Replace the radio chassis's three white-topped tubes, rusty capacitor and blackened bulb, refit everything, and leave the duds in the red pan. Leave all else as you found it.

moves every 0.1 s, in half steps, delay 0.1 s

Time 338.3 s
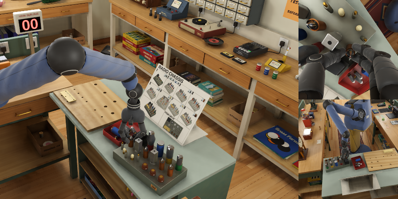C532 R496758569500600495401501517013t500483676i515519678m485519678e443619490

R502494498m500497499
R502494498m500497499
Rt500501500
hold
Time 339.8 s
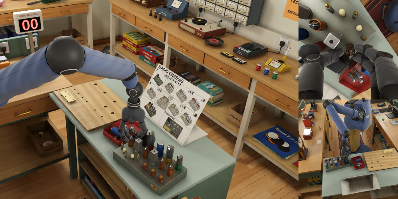C532 R497756569501600495401501517025t500477677i515525679m485524678e442618490

R500484496i500499500
R496466498500502500500
R481458517502504500500
R463462542502508500500t500499500i500499500
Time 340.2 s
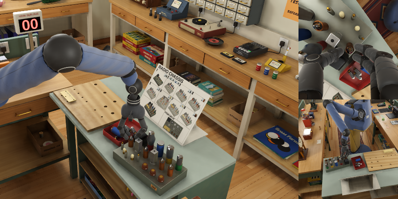C532 R495750570501600496402502518024t500476677i515524679m485523678e439615489

R444482563500512502500
R433500576500514502500
R433508580500516502500e531512550
R435508578502516500500
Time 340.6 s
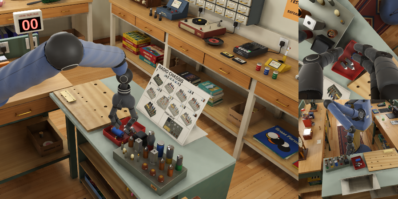C532 R481747586500600496404502529025t500476677i515523679m485523678e442616495

R431508576502516500500
R427508576502514502500i500499499
R431508578502514502500
R433508578502516502500
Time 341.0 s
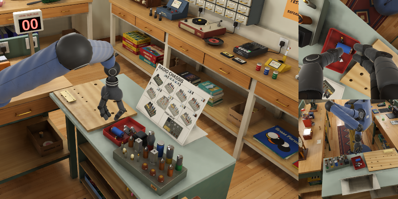C532 R465748604500600496408502539024t500476677i515522678m485523678e449621504

R433508580504516502500
R431510580504516502500
R431512580502516500500e534528594
R433514576502514500500e528524600
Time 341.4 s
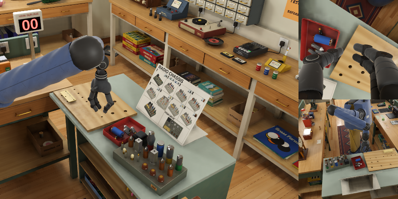C532 R450750622500600497414501551024t500476677i515522678m485523678e456627519

R438512570502512502500e528536592
R442510563502512502500e527538586
R446508559502512502500e513516589
R448508559504512502500e502504592
